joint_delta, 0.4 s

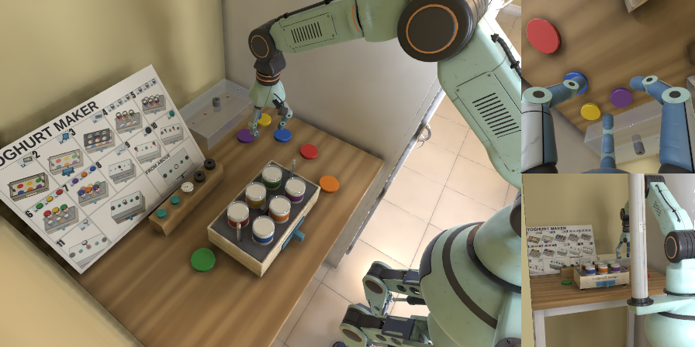R joints 2 40 73 0 59 -33, 588 -24 917, -1 0 -100, 86 51 -1, 70, tips 0 -43 147, 37 21 146, -37 21 147. Torso joints 255. Base. Camera 221 545 1527, 34 -53 -78, -81 -59 4

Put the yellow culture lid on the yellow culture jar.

R561646277513574682501t500500500i500500500m500500500 B500500500
